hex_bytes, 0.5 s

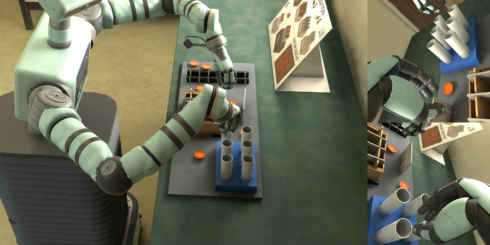R 107 972 1007, 0 100 0, 66 0 75, 13, tips 13 27 104, 20 52 106, 5 52 105. L 108 991 1232, 3 100 -9, -55 9 83, 17, tips 12 -25 105, 20 -54 105, 5 -54 106. Base. Camera 1146, -1 68 73, 100 2 0

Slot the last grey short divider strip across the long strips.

800800800800800800D758008008008008008008008008005D37AD7FD7FB78D3B1CA7800800800800800800800800800800800800
